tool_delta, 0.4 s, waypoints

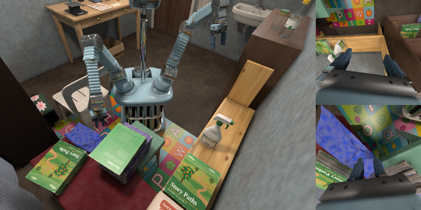R -320 911 633, -7 99 -12, 87 12 47, 30. L 411 466 967, 21 94 -27, 79 0 61, 94. Camera 1476, 5 73 68, 100 -7 0

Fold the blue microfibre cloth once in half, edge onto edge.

R527475493495508555500 L500500500
